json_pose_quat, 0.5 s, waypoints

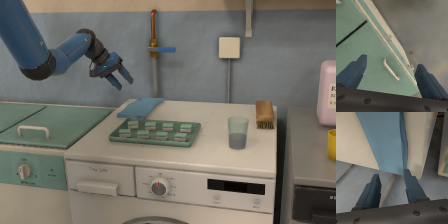R 449 -697 136, -4 -61 -80, 64 60 -48, 45. L 577 -98 210, 0 0 -100, 0 100 0, 94. Camera -878 -138 498, 83 -46 -32, -50 -87 -3
{"right": {"position": [0.449, -0.697, 0.136], "rotation": [0.094, 0.330, 0.888, -0.306], "gripper": 0.045}, "left": {"position": [0.577, -0.098, 0.210], "rotation": [0.000, 0.000, -1.000, 0.000], "gripper": 0.094}}

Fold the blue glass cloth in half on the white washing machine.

{"right": {"position": [0.449, -0.697, 0.140], "rotation": [0.104, 0.336, 0.890, -0.289]}}
